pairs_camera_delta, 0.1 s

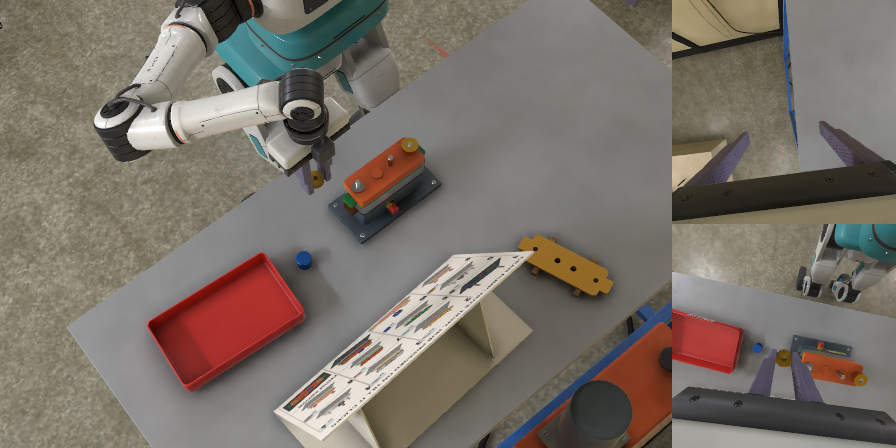R -34 -75 1684, 6 43 90, 75 -61 25, 27. L 595 -454 1854, 6 43 90, -76 61 -25, 128. Base. Camera 2562, -6 -43 -90

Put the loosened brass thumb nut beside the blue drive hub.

R: position x=-15 y=+3 z=+1 rotation rx=+0.5 ry=+3.9 rz=+8.1 grip=-26 | L: position x=+0 y=+0 z=+0 | base forward=+0 left=+0 turn_left=+0.0
